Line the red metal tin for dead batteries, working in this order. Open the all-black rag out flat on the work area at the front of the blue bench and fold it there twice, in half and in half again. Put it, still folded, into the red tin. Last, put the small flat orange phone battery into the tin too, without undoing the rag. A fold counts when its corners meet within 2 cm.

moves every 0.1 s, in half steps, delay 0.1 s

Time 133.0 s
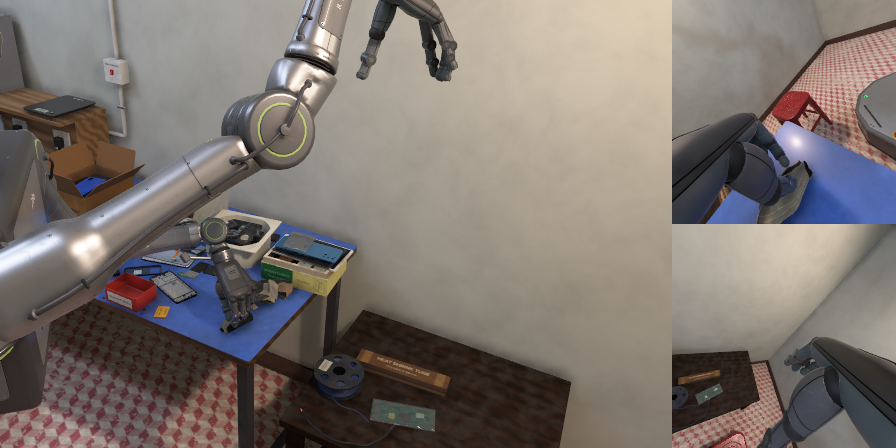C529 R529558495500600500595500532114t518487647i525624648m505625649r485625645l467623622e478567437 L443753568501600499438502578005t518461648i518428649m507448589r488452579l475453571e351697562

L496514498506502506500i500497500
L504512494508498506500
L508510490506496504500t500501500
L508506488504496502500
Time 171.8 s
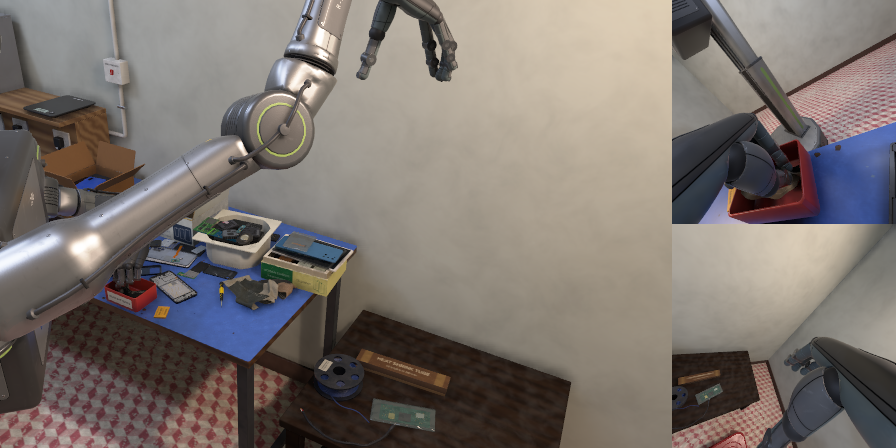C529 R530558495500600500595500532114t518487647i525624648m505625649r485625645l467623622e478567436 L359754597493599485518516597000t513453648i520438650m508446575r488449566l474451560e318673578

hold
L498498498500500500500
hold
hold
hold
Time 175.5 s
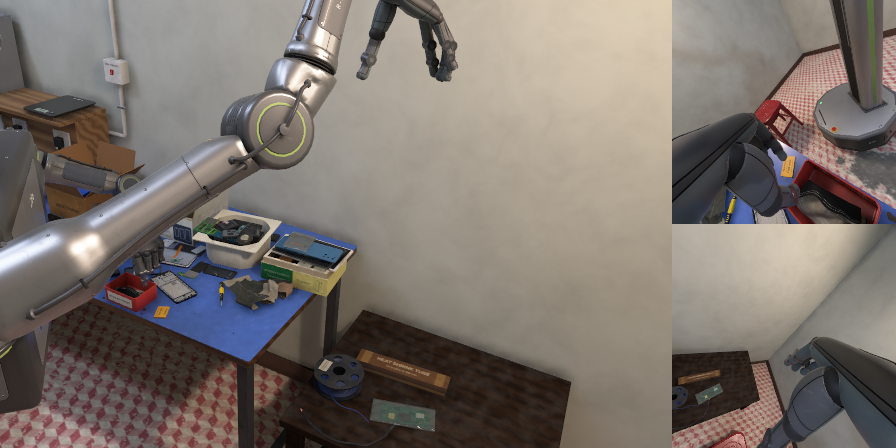C529 R530558495500600500595500532114t518487647i525624648m505625649r485625645l467623622e478567436 L376736590499600500444500583024t518473648i518415649m508448588r488452578l475454571e298647582

L498498498
hold
hold
L508500492502484500500t500502500i500499500
L518502486502468500500t500503500i500497500
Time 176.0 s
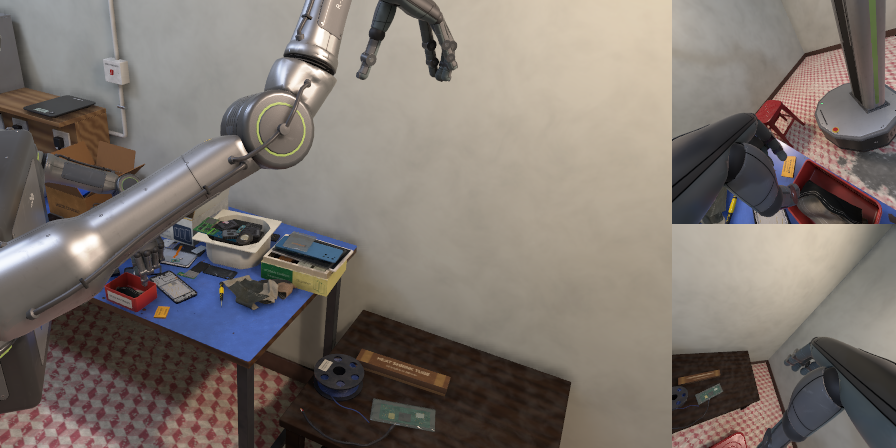C529 R529558495500600500595500532114t518487647i525624648m505625649r485625645l467623622e478567436 L376736590500600499444501583024t518473648i518415649m508448588r488452578l475454571e297646582

L527502481502458500500
L529502481500454498500
L529502481500454498500
L529502481500452498500
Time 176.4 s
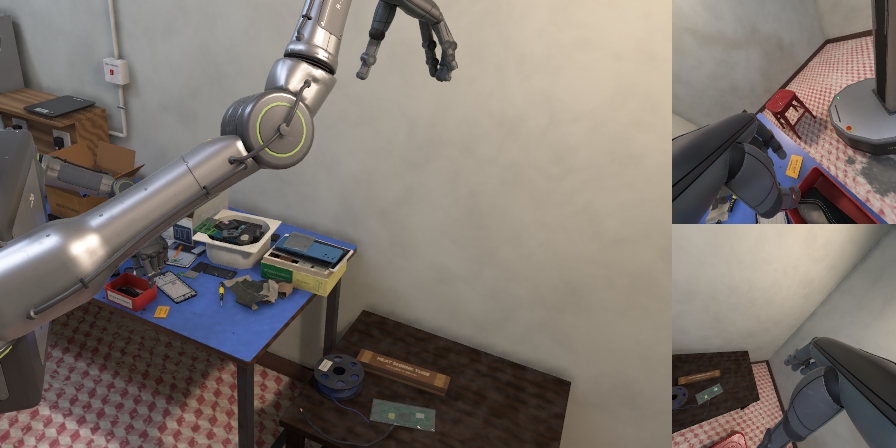C529 R529558495500600500595500532114t518487647i525624648m505625649r485625645l467623622e478567436 L380737587499600500428500569028t517476648i518412649m508448588r488452578l475454571e295646580

L529502481502452498500
L529502481502452498500
L525506481502454498500
L524512483500454498500
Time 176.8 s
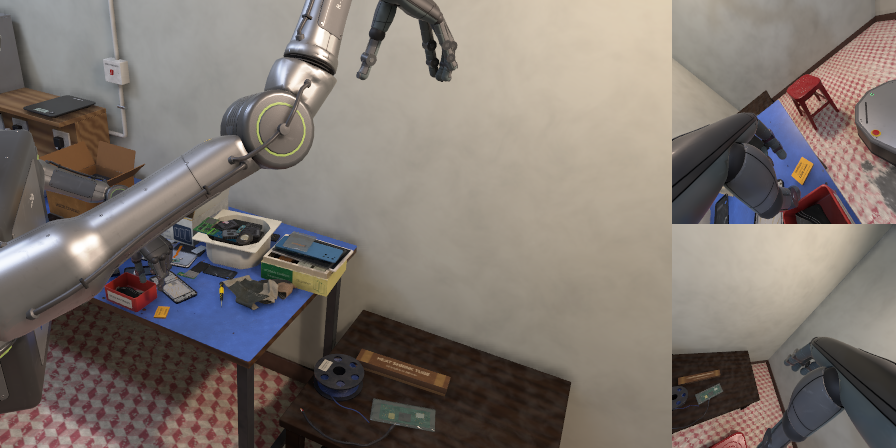C529 R530558495500600500595500532114t518487647i525624648m505625649r485625645l467623622e478567436 L385738585499600500411499545028t517476648i518412649m508448588r488452578l475454571e292647577

L518522486500454498500
L514530488500454498500
L510538492502454498500
L508540492502456500500
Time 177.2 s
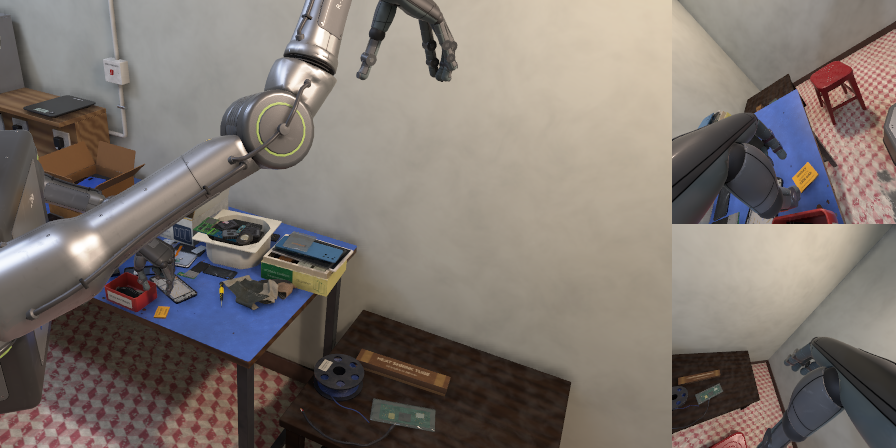C529 R530558495500600500595500532114t518487647i525624648m505625649r485625645l467623622e478567436 L389742583500600500402500519028t517476648i518412649m508448588r488452578l475454571e289654572

L504528494502468500500
L502514496
hold
hold
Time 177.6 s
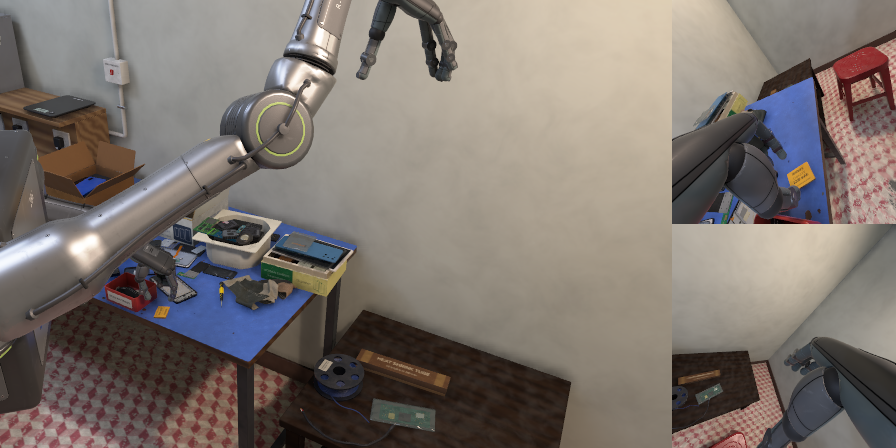C529 R529558495500600500595500532114t518487647i525624648m505625649r485625645l467623622e478567436 L390748582500600500400500498028t517476648i518412649m508448588r488452578l475454571e288663565

hold
hold
L500516496
L500534496
L500542496
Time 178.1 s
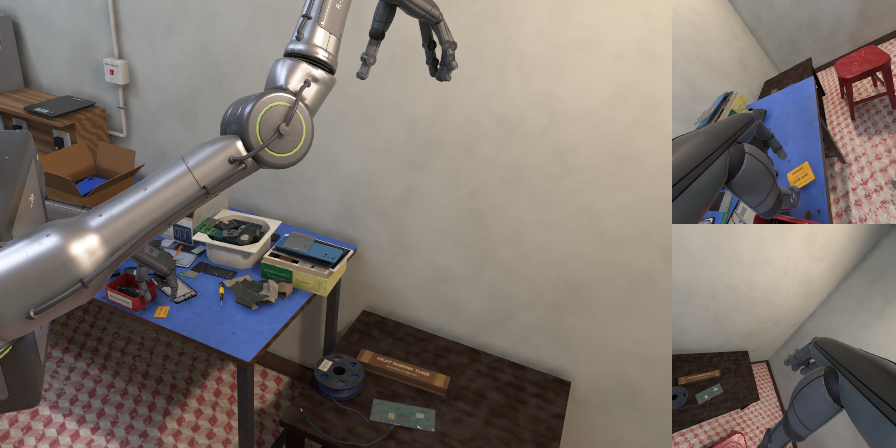C529 R529558495500600500595500532114t518487647i525624648m505625649r485625645l467623622e478567436 L390748582500600501400500498028t517476648i518412649m508448588r488452578l475454571e288664565

L500538498
L500532498
L498526496
L498514496500500498500
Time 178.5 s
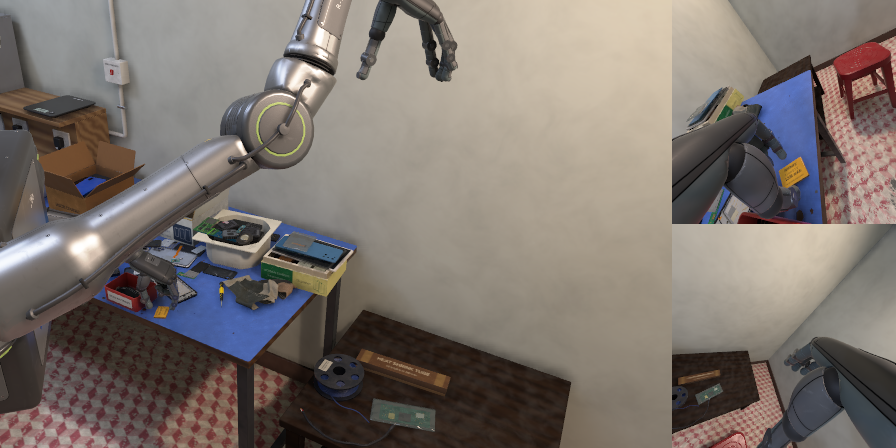C529 R530558495500600500595500532114t518487647i525624648m505625649r485625645l467623622e478567436 L391756582500600500400500498028t517476648i518412649m508448588r488452578l475454571e289671560

hold
hold
hold
L500498498
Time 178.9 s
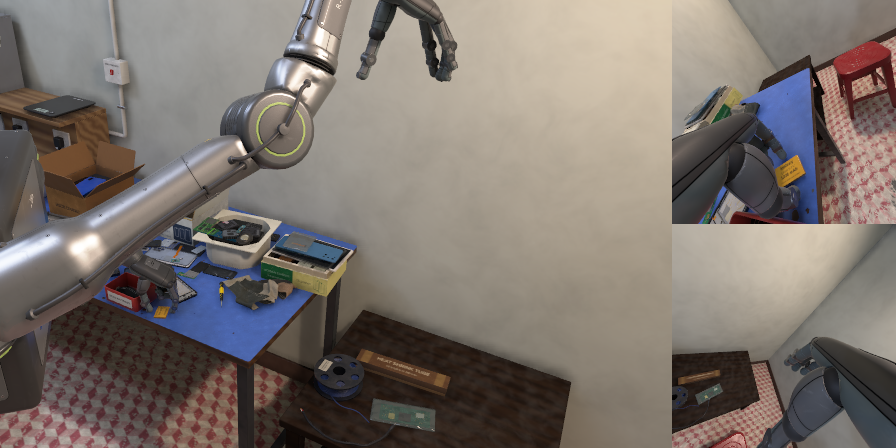C529 R529558495500600500595500532114t518487647i525624648m505625649r485625645l467623622e478567436 L391758582501600500400501498028t517476648i518413649m508448588r488452578l475454571e290673559

L500500498
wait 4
Lt500496501i500504500
Lt500495500i500506500
hold
L500502498t501494500i500506500
L500500498500500500500i500506500
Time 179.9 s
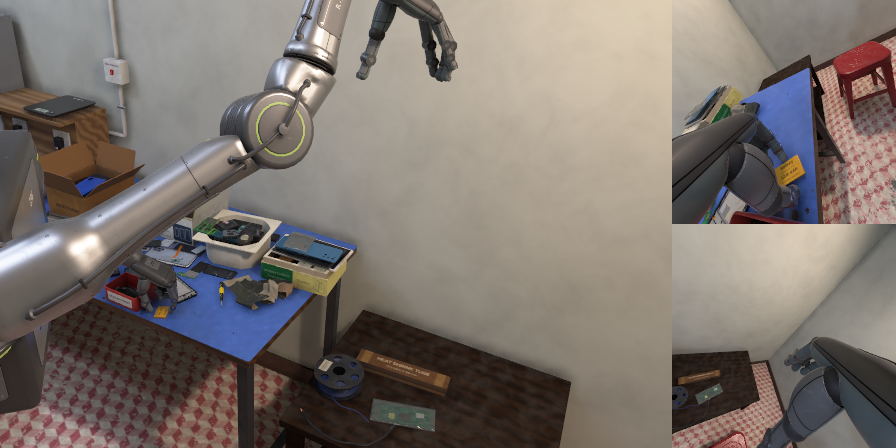C529 R529558495500600500595500532114t518487647i525624648m505625649r485625645l467623622e478567436 L390758582500600500400500498023t517474648i518417649m508448588r488452578l475454571e290673559

Lt500495500i500506500
Lt500494500i500507500
Lt500494500i501507500
Lt500498500i500505500
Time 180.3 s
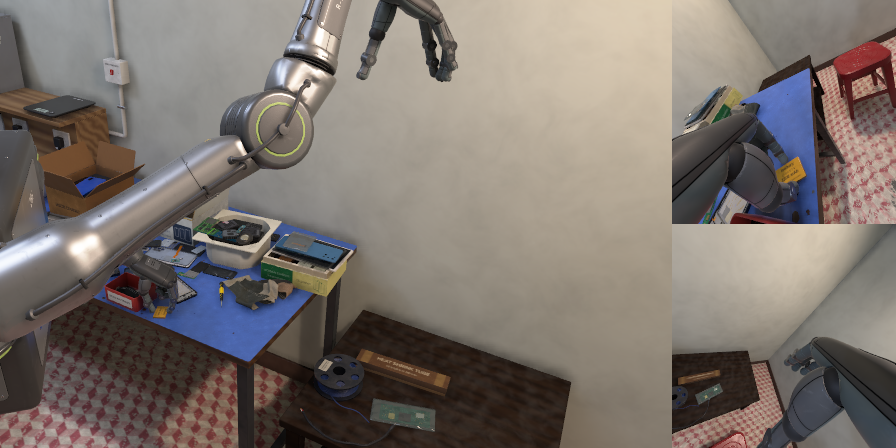C529 R530558495500600500595500532114t518487647i525624648m505625649r485625645l467623622e478567436 L391758582501600500400501498016t518469648i518422650m508448588r488452578l475454571e290673559

Lt501495499i501507498l500499499
Lt501493498i502509497m500500497r500499497l500499497
Lt501490498i502511497m500500496r500500496
Ll501500497
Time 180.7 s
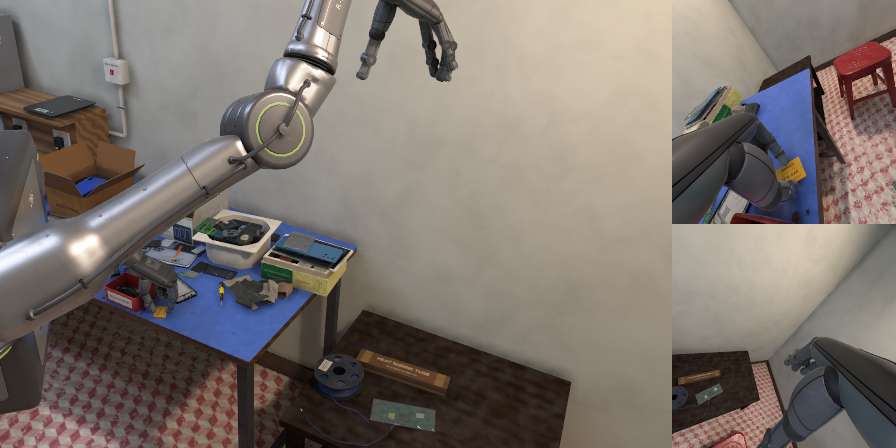C529 R529558495500600500595500532114t518487647i525624648m505625649r485625645l467623622e478567436 L391758582501600500400501498012t518467648i519425649m508448586r488452577l475453569e290673559

Lm500500497r500499497l500499497
Lt500494498i500507498m500500497
Lt501494499i501508498m500500496r500499497l500499497
Lt501493498i501509497r499499497
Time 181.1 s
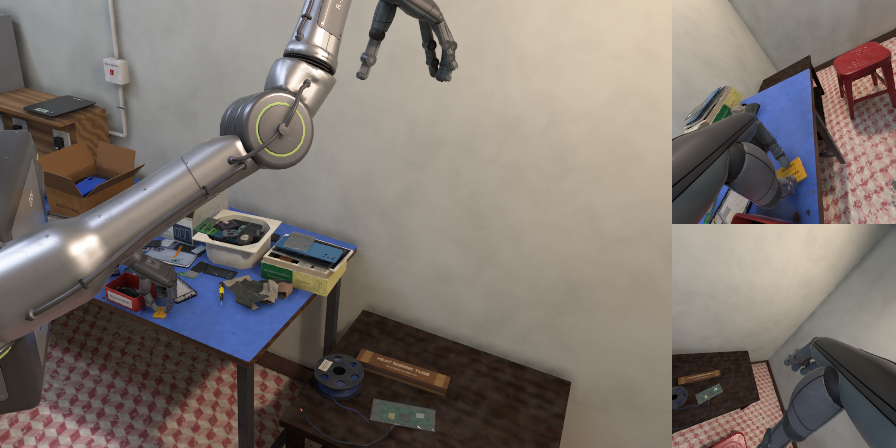C529 R530558495500600500595500532114t518487647i525624648m505625649r485625645l467623622e478567437 L391757581501600500400501498005t518461647i519429649m508448582r489451573l474452566e290673559

Lt501492498i502510497m500500497r499499497l500499497
Lt501491497m500499497r500499497
Lt501489497i502512496m500499497r500499497l500499498
L498498498t501490497
